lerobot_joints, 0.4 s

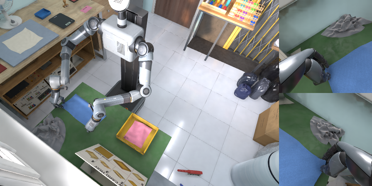R joints 38 43 -48 90 45 -62 46, 633 -162 35, -20 15 -97, 98 7 -20, 15, tips 17 31 123, 25 62 126, 6 62 125, -13 40 63. L joints 33 33 -37 87 37 -68 41, 639 150 37, -20 -16 -97, -98 4 19, 16, tips 17 -30 123, 25 -62 125, 6 -63 125, -13 -41 63. Torso joints 658. Base. Camera 894 627 1274, -48 -24 -84, -55 83 8
{"right_j1.pos": 37.9, "right_j2.pos": 43.1, "right_j3.pos": -48.3, "right_j4.pos": 89.5, "right_j5.pos": 45.2, "right_j6.pos": -62.0, "right_j7.pos": 46.2, "right_grip.pos": 15, "right_thumb_x.pos": 17.0, "right_thumb_y.pos": 31.0, "right_thumb_z.pos": 123.4, "right_index_x.pos": 24.8, "right_index_y.pos": 62.1, "right_index_z.pos": 126.2, "right_middle_x.pos": 5.6, "right_middle_y.pos": 62.5, "right_middle_z.pos": 124.6, "right_ring_x.pos": -13.2, "right_ring_y.pos": 39.9, "right_ring_z.pos": 63.2, "left_j1.pos": 33.1, "left_j2.pos": 32.8, "left_j3.pos": -37.0, "left_j4.pos": 86.6, "left_j5.pos": 36.8, "left_j6.pos": -68.4, "left_j7.pos": 41.0, "left_grip.pos": 17, "left_thumb_x.pos": 16.8, "left_thumb_y.pos": -29.6, "left_thumb_z.pos": 123.2, "left_index_x.pos": 24.8, "left_index_y.pos": -61.8, "left_index_z.pos": 124.9, "left_middle_x.pos": 5.6, "left_middle_y.pos": -63.3, "left_middle_z.pos": 124.6, "left_ring_x.pos": -13.3, "left_ring_y.pos": -41.2, "left_ring_z.pos": 63.0, "t1.pos": 657.9, "forward.pos": 0.0, "left.pos": 0.0, "turn_left.pos": 0.0}

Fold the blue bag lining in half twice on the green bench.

{"right_j1.pos": 30.1, "right_j2.pos": 50.2, "right_j3.pos": -47.1, "right_j4.pos": 106.7, "right_j5.pos": 26.3, "right_j6.pos": -61.5, "right_j7.pos": 58.5, "right_grip.pos": 26, "right_thumb_x.pos": 17.0, "right_thumb_y.pos": 26.0, "right_thumb_z.pos": 123.4, "right_index_x.pos": 25.9, "right_index_y.pos": 68.9, "right_index_z.pos": 124.4, "right_middle_x.pos": 5.6, "right_middle_y.pos": 67.5, "right_middle_z.pos": 124.6, "right_ring_x.pos": -13.2, "right_ring_y.pos": 39.9, "right_ring_z.pos": 67.2, "left_j1.pos": 24.1, "left_j2.pos": 40.1, "left_j3.pos": -36.9, "left_j4.pos": 105.2, "left_j5.pos": 24.1, "left_j6.pos": -64.0, "left_j7.pos": 45.7, "left_grip.pos": 27, "left_thumb_x.pos": 16.9, "left_thumb_y.pos": -25.5, "left_thumb_z.pos": 123.1, "left_index_x.pos": 25.8, "left_index_y.pos": -67.8, "left_index_z.pos": 124.9, "left_middle_x.pos": 5.6, "left_middle_y.pos": -67.3, "left_middle_z.pos": 124.5, "left_ring_x.pos": -13.3, "left_ring_y.pos": -39.9, "left_ring_z.pos": 66.4, "t1.pos": 657.0, "forward.pos": 0.0, "left.pos": 0.0, "turn_left.pos": 0.0}
